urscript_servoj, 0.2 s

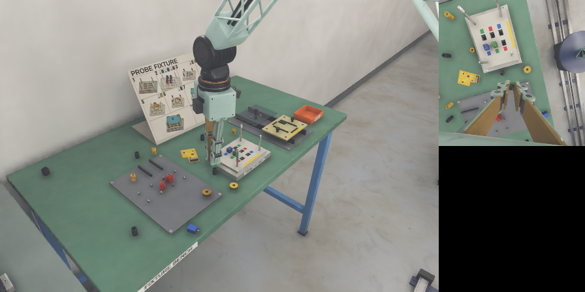R joints 4 42 98 2 40 -72, 831 -44 111, -1 2 -100, -92 39 1, 13. Torso joints 155. Base. Camera 277 534 710, 55 -60 -57, -73 -68 1
servoj([0.0616, 0.7386, 1.7130, 0.0271, 0.6971, -1.2502])
rq_move(236)
set_torso([0.155])
set_base([0.000, 0.000, 0.0000])

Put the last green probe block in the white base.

servoj([0.1156, 0.7486, 1.6628, -0.0014, 0.7314, -1.4045])
rq_move(255)
